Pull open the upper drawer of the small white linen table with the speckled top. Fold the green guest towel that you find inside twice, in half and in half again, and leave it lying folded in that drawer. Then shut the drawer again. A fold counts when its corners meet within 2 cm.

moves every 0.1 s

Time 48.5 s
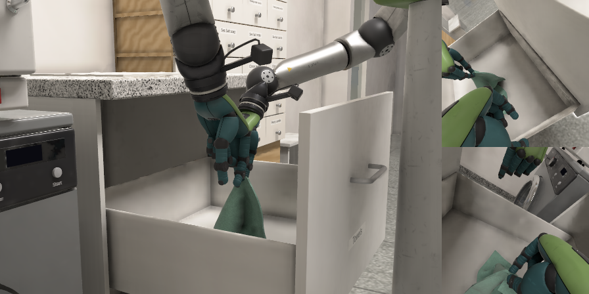C509 R513556497506600495434500425000t514540623i516555624m507545563r490543556l478542551e598481551 L505542438495596472454473416020t515478624i515429626m506456574r490460566l479461560e480418391

R514523515501500501500 L509515526504499499500
R516519519 L509515525504499499500
R517515521501500501500 L509515524505499499500
R518513521e517501512 L509516525505499499500
R518512522500500501500e517500512 L509517524504500499500
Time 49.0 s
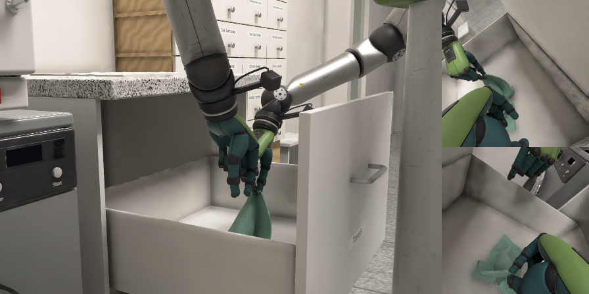C509 R522566507504600497434500425000t514540623i516555624m507545563r490543556l478542551e606484555 L510551452498598479455481413020t515478624i515429626m506456574r490460566l479461560e483436388

R518512523501500501500 L510517524504500499500
R518512521501500501500 L510517523505499499500
R518513522 L510518523505499499500
R518513522500499501500 L509519522504500499500
R519514521501499501500 L510519521504500499500
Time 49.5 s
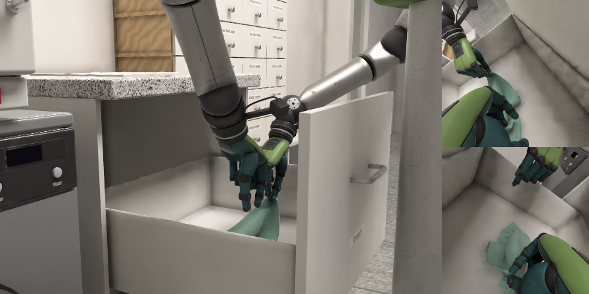C509 R532573520502600498434500425000t514540623i516555624m507545563r490543556l478542551e616485559 L515561465500599487455489412020t515478624i515429626m506456574r490460566l479461560e489453390

R519515520 L510519521504500499500
R518514520501499500500 L510519520504500499500
R519514521501499501500 L510519520504499499500
R518514519501499501500 L510518518504499499500
R517514518 L508516516504500499500
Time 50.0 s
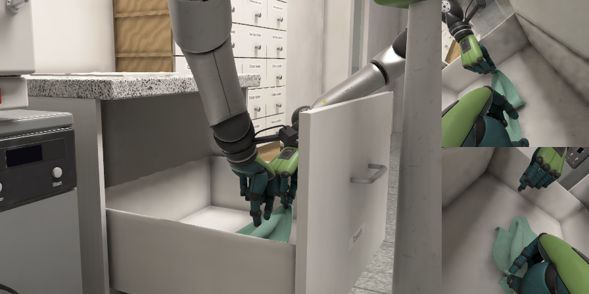C509 R542581531500600500435500424000t514540623i516555624m507545563r490543556l478542551e624486561 L521571476503600495455496411020t515478624i515429626m506456574r490460566l479461560e495467396

R515511516500499500500 L506513513503500500500
R512509513500499501500 L505510510502500500500
R509507509 L504507508
R504504505 L501504504501500500500
R501501502
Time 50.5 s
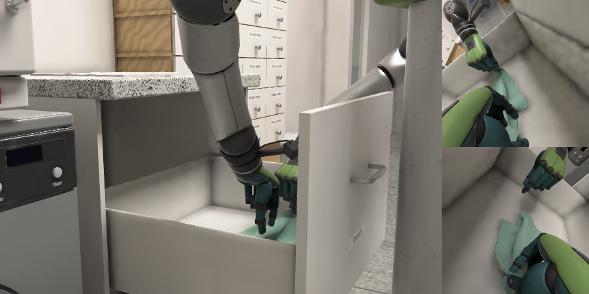C509 R547586537499600500436499423000t514540623i516555624m507545563r490543556l478542551e628487560 L524576482503600498455500411020t515478624i515429626m506456574r490460566l479461560e497473400

hold
hold
hold
hold
Re494493508
Re488486514
